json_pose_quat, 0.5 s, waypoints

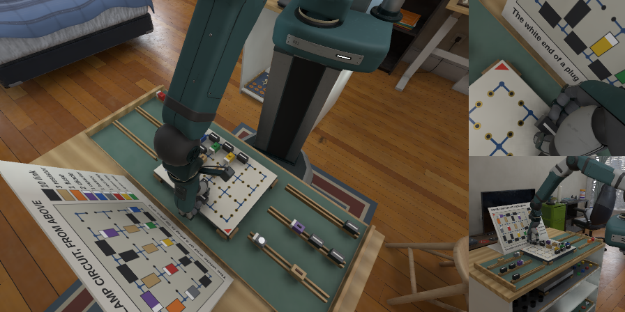R 583 -81 63, -59 11 -80, 78 -15 -60, 11, tips 18 47 121, 23 72 99, 5 74 104. Base. Camera 785 68 599, -53 -20 -83, -43 90 5
{"arm": {"position": [0.583, -0.081, 0.063], "rotation": [0.245, -0.732, -0.603, 0.202], "gripper": 0.011, "thumb": [0.018, 0.047, 0.121], "index": [0.023, 0.072, 0.099], "middle": [0.005, 0.074, 0.104]}, "base": [0.000, 0.000, 0.000]}

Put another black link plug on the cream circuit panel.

{"arm": {"position": [0.583, -0.081, 0.062], "rotation": [0.246, -0.731, -0.603, 0.203], "gripper": 0.026, "thumb": [0.014, 0.031, 0.126], "middle": [0.005, 0.075, 0.104]}}
